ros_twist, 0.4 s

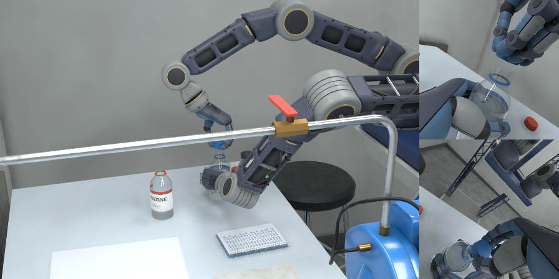R 724 -136 162, 0 0 -100, -94 34 0, 22, tips 11 21 105, 18 57 106, 3 54 105, -10 50 102. L 714 -153 64, -51 -79 -34, -84 54 0, 41, tips 13 -12 104, 18 -65 105, 4 -67 105, -10 -70 102. Camera 1086 1294 787, -21 -90 -38, -97 24 -2

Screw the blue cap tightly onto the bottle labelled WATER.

right_twist: {linear: {x: 0.001, y: -0.002, z: -0.008}, angular: {x: 0.00, y: 0.00, z: 0.00}}
right_gripper: {position: 0.007}
right_thumb: {thumb_x: 0.004, thumb_y: 0.000, thumb_z: 0.000}
right_index: {index_x: 0.000, index_y: 0.000, index_z: 0.000}
right_middle: {middle_x: 0.000, middle_y: 0.000, middle_z: 0.000}
right_ring: {ring_x: 0.000, ring_y: 0.000, ring_z: 0.000}
left_twist: {linear: {x: 0.000, y: 0.000, z: 0.000}, angular: {x: 0.00, y: 0.00, z: 0.00}}
left_gripper: {position: 0.027}
left_thumb: {thumb_x: 0.000, thumb_y: 0.000, thumb_z: 0.000}
left_index: {index_x: 0.000, index_y: 0.000, index_z: 0.000}
left_middle: {middle_x: 0.000, middle_y: 0.000, middle_z: 0.000}
left_ring: {ring_x: 0.000, ring_y: 0.000, ring_z: 0.000}
